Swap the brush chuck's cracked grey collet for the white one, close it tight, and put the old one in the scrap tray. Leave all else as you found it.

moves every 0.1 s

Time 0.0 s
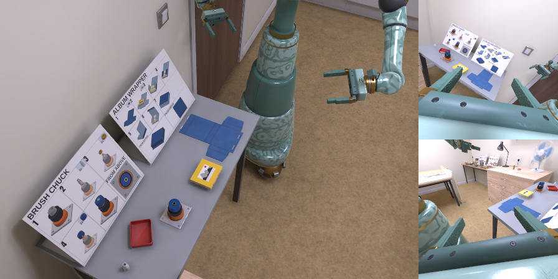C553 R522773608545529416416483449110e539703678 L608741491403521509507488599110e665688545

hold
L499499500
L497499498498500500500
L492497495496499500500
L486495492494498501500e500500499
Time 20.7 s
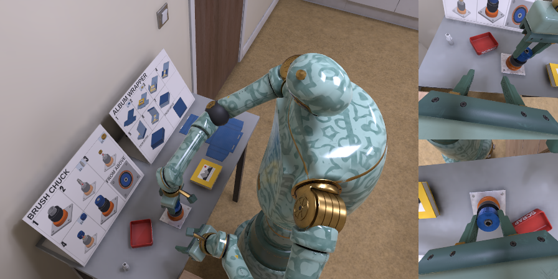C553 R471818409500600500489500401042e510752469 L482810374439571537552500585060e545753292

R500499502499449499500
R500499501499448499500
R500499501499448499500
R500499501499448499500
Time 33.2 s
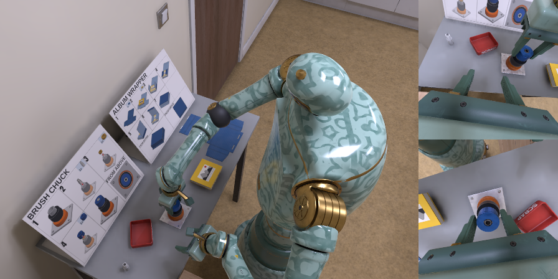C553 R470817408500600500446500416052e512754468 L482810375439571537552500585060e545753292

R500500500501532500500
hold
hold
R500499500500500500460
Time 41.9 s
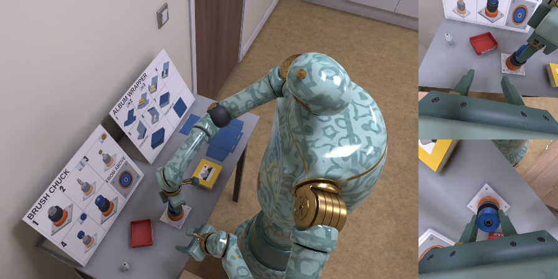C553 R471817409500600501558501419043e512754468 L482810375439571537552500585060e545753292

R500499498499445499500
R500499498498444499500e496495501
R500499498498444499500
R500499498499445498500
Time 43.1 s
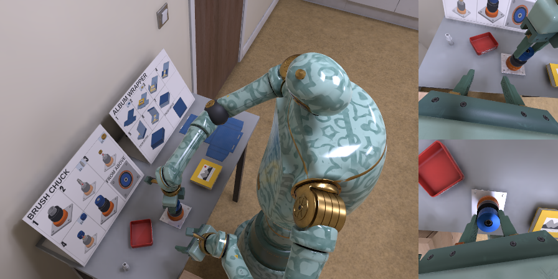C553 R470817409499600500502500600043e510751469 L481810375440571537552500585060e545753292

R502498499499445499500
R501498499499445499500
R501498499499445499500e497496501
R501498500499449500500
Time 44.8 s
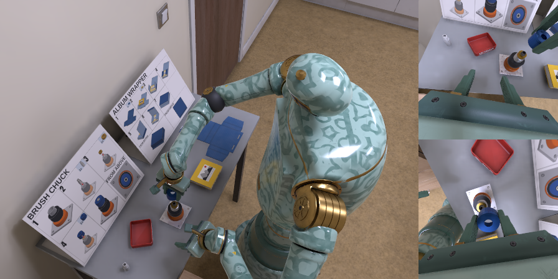C553 R469803414487599497415490551043e507746480 L481809378441572536552500585057e544754293

R491488532495508514500 L495487534498499497500
R491492535495508514500 L493486540498499496500
R491495536495507514500 L492486543498499496500
R491499535494507514500 L491489542498499497500
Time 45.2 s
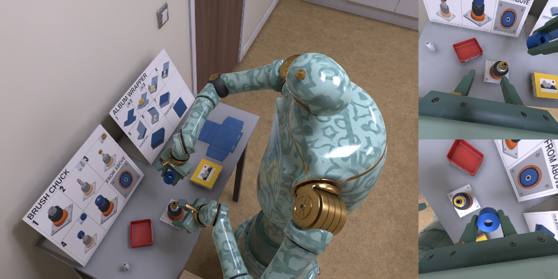C553 R464800431463592491426476563043e515748502 L477803398445577533551500586057e531763312

R490501534494507514500 L491492538498499497497
R491502532494507513500 L492496528
R492502529494506512500 L494500517499500498500
R495502521495504509500 L497501507
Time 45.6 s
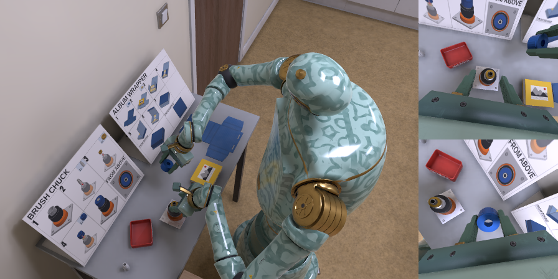C553 R461801442448584487436471571043e522749513 L474803407447579531550500586054e526766321

R497501513497502506500
R499500506499501503500
R500499502
L500500500
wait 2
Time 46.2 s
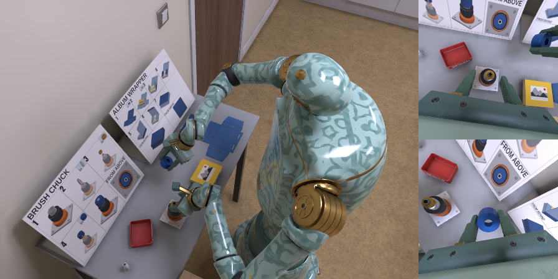C553 R460801445444582487438470572043e525750516 L474803407447579531550500586054e525766321

L499504502
L498510504500500500493
L497517507
L495520509500500500496
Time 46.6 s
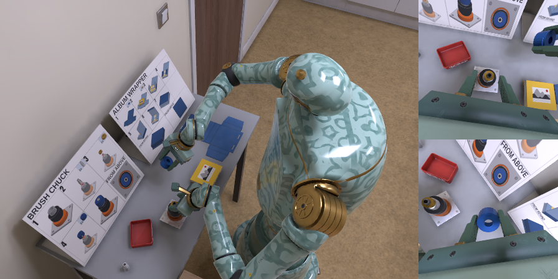C553 R460801445444582487438470572043e525750516 L473808409447579531550500586043e525767324

L495518507
L496514505500500500497
L496511503
L497508503
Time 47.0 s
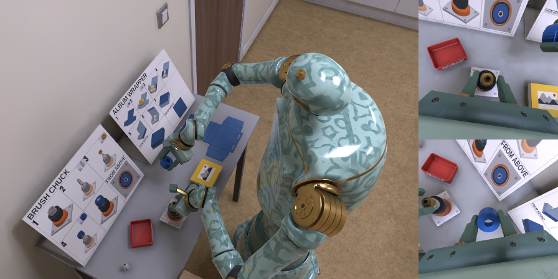C553 R460801445444582487438470572043e525750516 L471814411447579531550500586040e525768327

L498504501
hold
hold
L500500500500499500460
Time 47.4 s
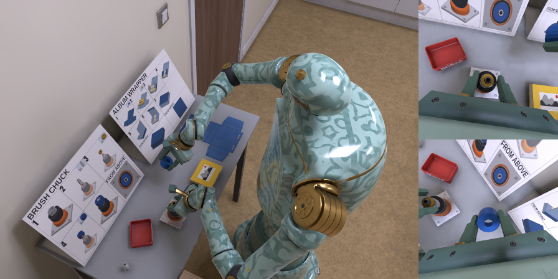C553 R460801445444582487438470572043e525750516 L470815411447579531550500586040e525768327

hold
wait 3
L501499500
hold
hold
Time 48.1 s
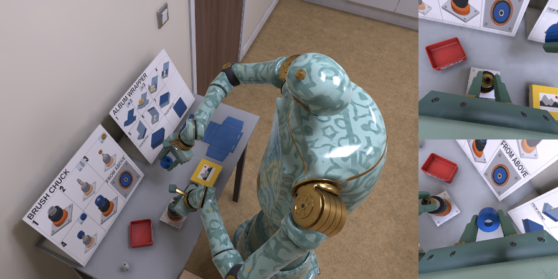C553 R460801445444582487438470572043e525750516 L470815412447579530550500587026e525768327

hold
L500492500
L500485498
L498483488
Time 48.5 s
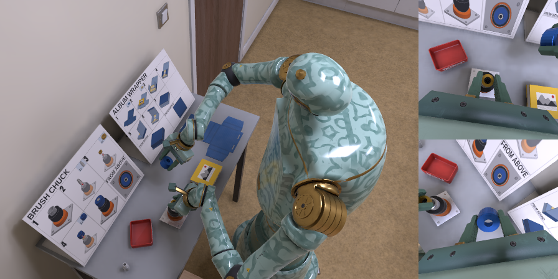C553 R460801445444582487438470572043e525750516 L470811411447579531550500587026e525767327

L496486477e503492479
L494496463500501501500
L491509455
L490521454
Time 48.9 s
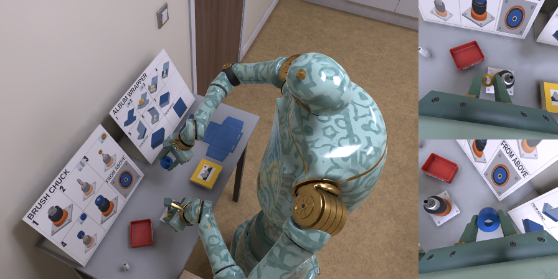C553 R460801445444582487438470572043e525750516 L467812394446579531550500587026e527763314

L490530459
L491536468
L493537476
L496530486
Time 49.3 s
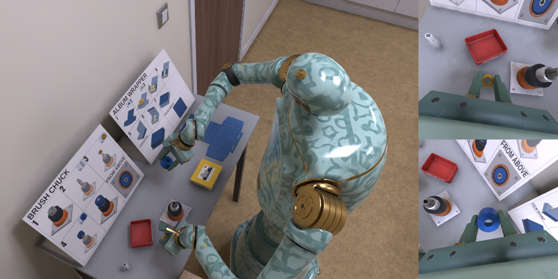C553 R460801445444582487438470572043e525750516 L463827381446579531550500587026e531761308

L499521494
L501511499
hold
hold
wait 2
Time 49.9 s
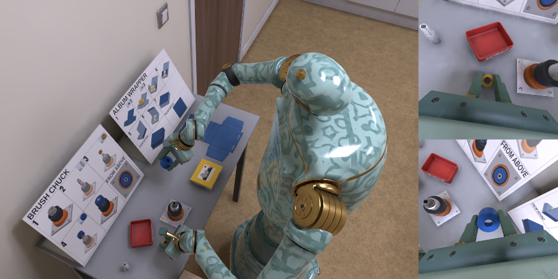C553 R460801445444582487438470572043e525750516 L463831381446579531550500587026e532762309

L500503500
L500506500
L500507500
L500505500
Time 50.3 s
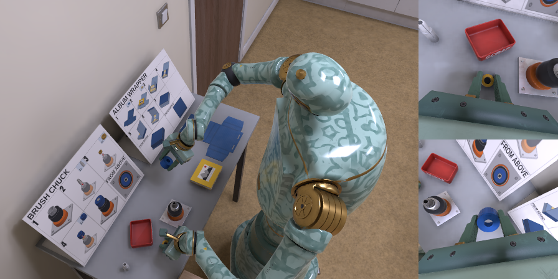C553 R460801445444582487438470572043e525750516 L463834381446579531550500587026e532763310

L501503500
hold
hold
hold
L500500500500500500517
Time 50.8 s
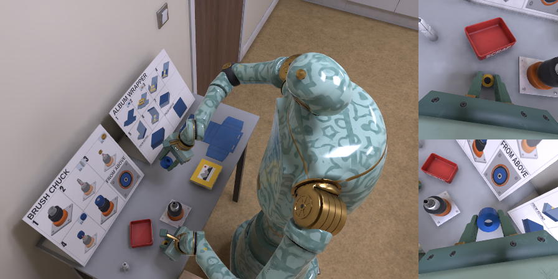C553 R460801445444582487438470572043e525750516 L463834381446579531550500587026e532763310

hold
hold
hold
L500498501
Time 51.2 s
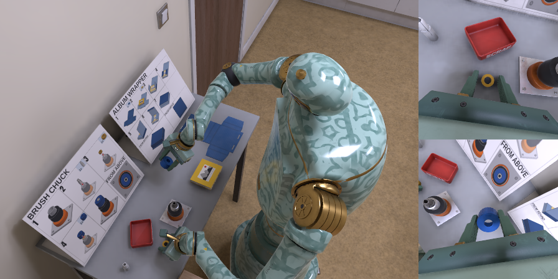C553 R460801445444582487438470572043e525750516 L463835381446579531550500587043e532763310

L500493501
L500486501
L501476504e500496494
L503467509501500501497
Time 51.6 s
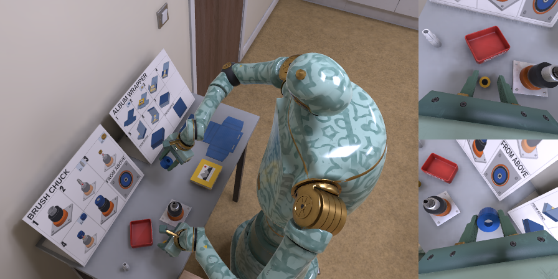C553 R460801445444582487438470572043e525750516 L463827382446578531550500587041e532762309

L505463518
L507463526500500502500
L509467533500500502500
L509472537501499502500
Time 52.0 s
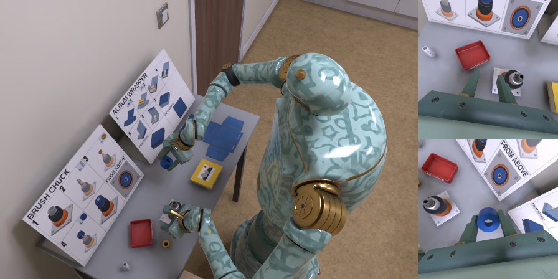C553 R460801445444582487438470572043e525750516 L466811394444577532550501587040e529762311

L510481541502500502500
L510490542502500503497
L508502533502500504500
L506513522503500503500
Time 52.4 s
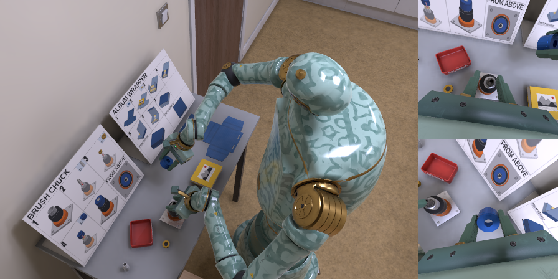C553 R460801445444582487438470572043e525750516 L470809410441573534550500587037e528768322

L504516511502501502500
L502513503
L500507500
hold
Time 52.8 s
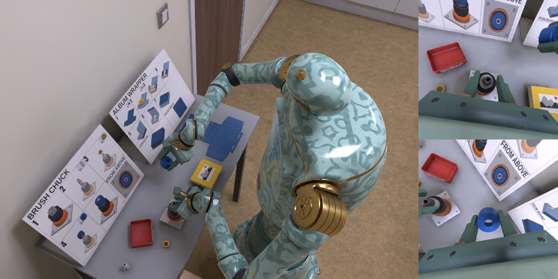C553 R460801445444582487438470572043e525750516 L470814411440572535550500586037e529770325

hold
L501500499500500500464
hold
hold
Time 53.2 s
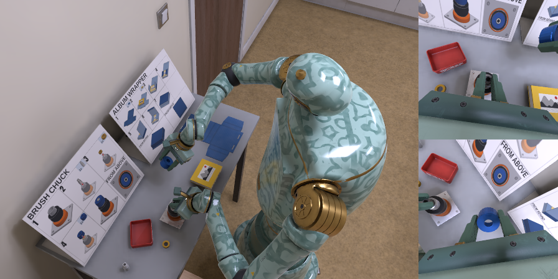C553 R460801445444582487438470572043e525750516 L471814411440572535550500586014e529770325

hold
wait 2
L500493500
L500487500
L500483500
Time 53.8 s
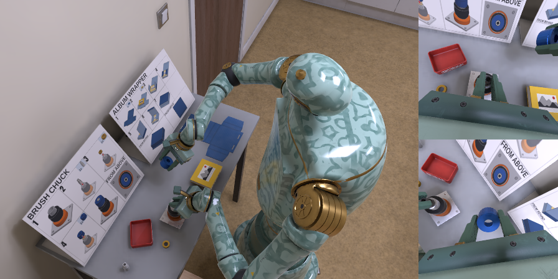C553 R460801445444582487438470572043e525750516 L471811411440572535550500586014e529769324

L499481499500499500500e499498500
L492481494500497500500e498497499
L483484487500495500500e494495497
L471491479500494500500e491492494
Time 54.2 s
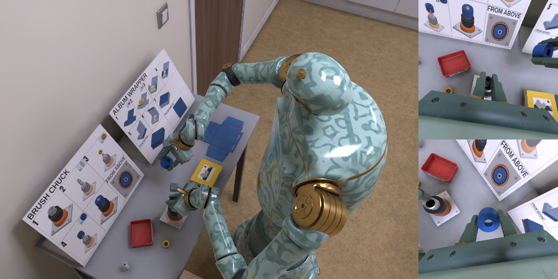C553 R460801445444582487438470572043e525750516 L467804408439572533547500588014e527768323

L463500472500493499500
L459507470500492500500
L459514471500492500500
L464520475500492500500
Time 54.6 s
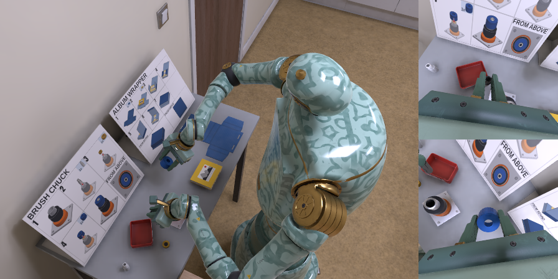C553 R460801445444582487438470572043e525750516 L449807396436573525537500593014e523764321

L470524480500492501500
L480522487500494501500
L490517493500496501500
L498509498
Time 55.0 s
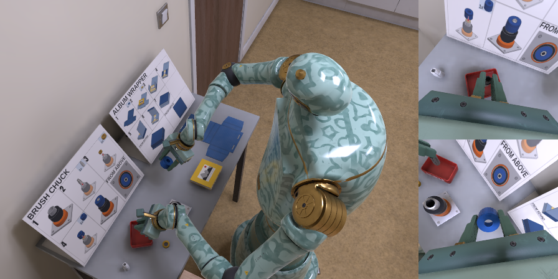C553 R460801445444582487438470572043e525750516 L439816390433572519528500596014e521764325

L501503500500499500500
hold
hold
L500505500
